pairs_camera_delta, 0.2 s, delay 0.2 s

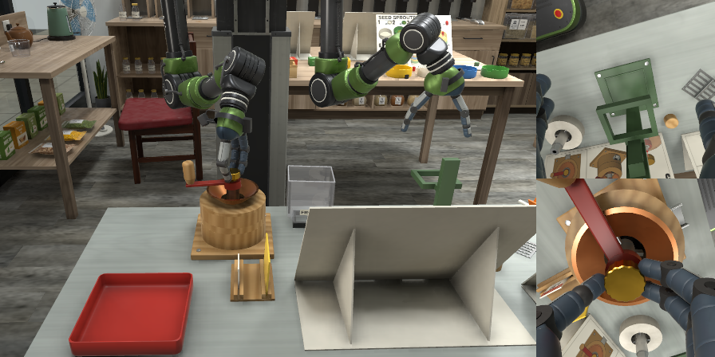R -82 -16 1052, -2 90 43, 35 -40 85, 27, tips 0 -25 145, 12 20 146, -12 19 146. L 417 -126 1136, -1 90 43, 95 14 -27, 126, tips 0 75 145, 12 -74 147, -12 -74 147. Base. Camera 1356, 1 -90 -43

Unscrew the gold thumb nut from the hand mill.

R: position x=+0 y=-2 z=+0 rotation rx=+0.2 ry=-23.8 rz=-11.4 grip=-15 thumb thumb_x=+0 thumb_y=+15 thumb_z=-5 index index_x=+0 index_y=-11 index_z=-4 middle middle_x=+0 middle_y=-12 middle_z=-4 | L: position x=+0 y=+0 z=+0 | base forward=+0 left=+0 turn_left=+0.0
